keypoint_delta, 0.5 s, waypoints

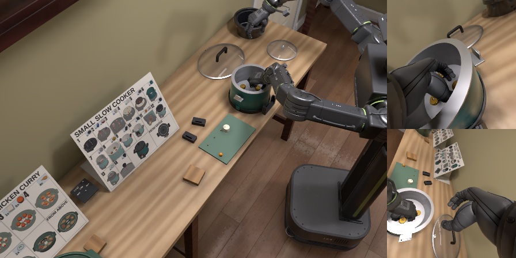R 259 1079 1319, 1 100 -1, -95 0 -32, 35, tips 13 15 104, 20 63 105, 5 63 105, -8 34 55, -18 33 50. L 294 1321 1247, 12 98 14, 82 -2 -58, 33, tips 13 -16 104, 20 -63 105, 5 -62 105, -8 -34 56, -17 -33 50. Base. Camera 1399, 0 80 60, 100 0 0

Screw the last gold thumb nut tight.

R499500499505500502497500499t500500500m500500500r500500500l500500500 L503514499504500502492500502t500499500m500498500r500500499l500500500 B499500500
